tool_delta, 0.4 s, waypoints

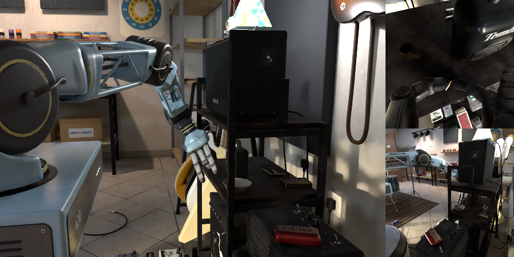R 90 375 1262, 56 82 -14, -24 0 -97, 11, tips 0 -18 157, 30 120 161, 0 16 160, -30 121 160. Camera 382, 0 17 99, 100 1 0

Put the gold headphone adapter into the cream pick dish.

R498499499495497507501t500499501i500505496m500500500r500504496
